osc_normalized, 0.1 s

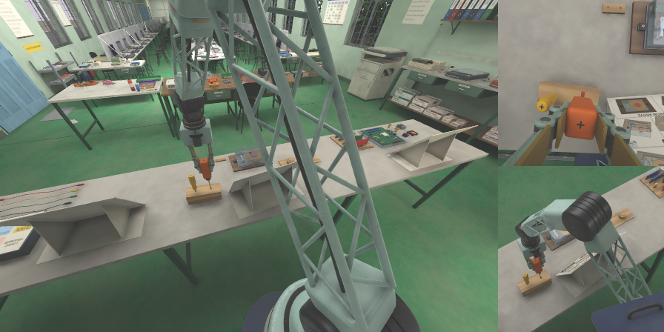R 710 216 235, -1 0 -100, -10 -100 0, 41. Camera 59 186 810, 70 -22 -68, -29 -96 0

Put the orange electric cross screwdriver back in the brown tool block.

[-0.003, 0.003, -0.070, -0.005, -0.003, 0.000, 0.64]
